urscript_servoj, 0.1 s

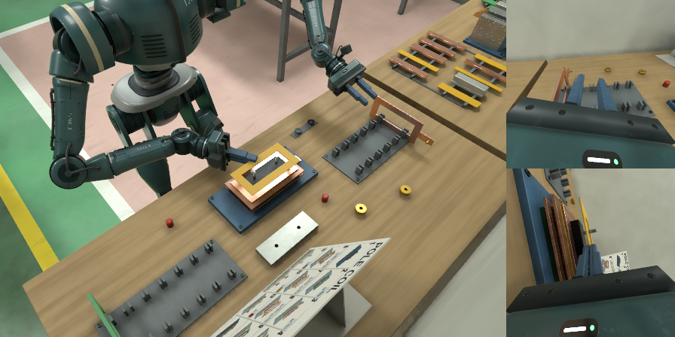R joints 30 36 -78 116 -55 -46 3, 451 -4 90, 87 50 0, 0 0 100, 1. L joints 42 84 -72 114 -41 -32 107, 529 387 138, 98 -7 -17, -12 -96 -27, 25. Torso joints 416. Base. Camera 941 -453 868, -46 43 -78, 67 75 1
servoj([0.5306, 0.6271, -1.3580, 2.0320, -0.9584, -0.8062, 0.0482]) # right
rq_move(252) # right
servoj([0.7363, 1.4615, -1.2652, 1.9920, -0.7192, -0.5565, 1.8616]) # left
rq_move(198) # left
set_torso([0.416])
set_base([0.000, 0.000, 0.0000])

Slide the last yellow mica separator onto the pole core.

servoj([0.5269, 0.6266, -1.3565, 2.0247, -0.9664, -0.8030, 0.0563]) # right
rq_move(255) # right
servoj([0.7476, 1.4615, -1.2116, 1.8307, -0.6475, -0.4018, 2.0389]) # left
